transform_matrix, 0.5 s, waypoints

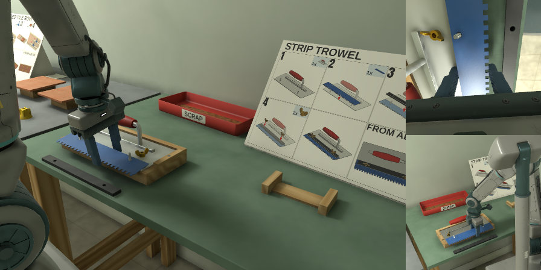R 356 190 40, 15 1 -99, -98 -9 -15, 50. Base. Camera -32 -436 396, 69 60 -40, 66 -75 1
matrix: 0.091 -0.984 0.151 0.356 -0.996 -0.090 0.012 0.190 0.002 -0.151 -0.988 0.040; gripper: 0.050
base: 0.000 0.000 0.000

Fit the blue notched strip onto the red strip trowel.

matrix: 0.092 -0.985 0.149 0.356 -0.996 -0.091 0.013 0.191 0.001 -0.149 -0.989 0.041; gripper: 0.060
